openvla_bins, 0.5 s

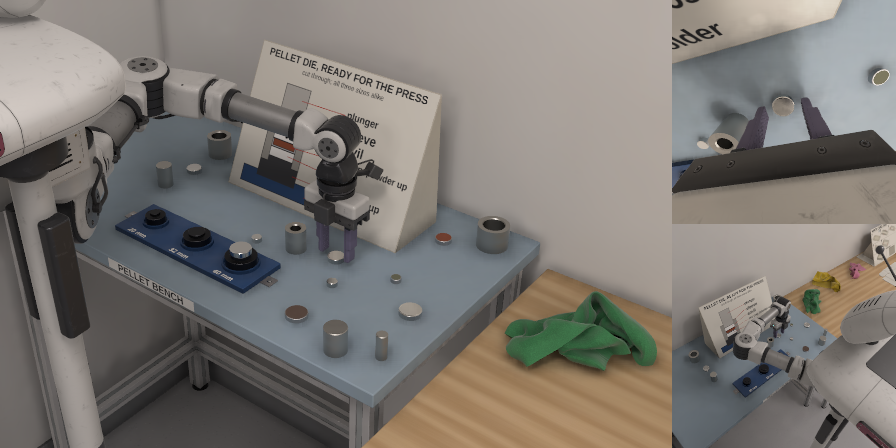R 1 45 1729, 0 84 55, 79 34 -51, 47. Base. Camera 992, 0 -84 -54

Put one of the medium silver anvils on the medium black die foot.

128 134 132 128 128 128 56 128 128 128
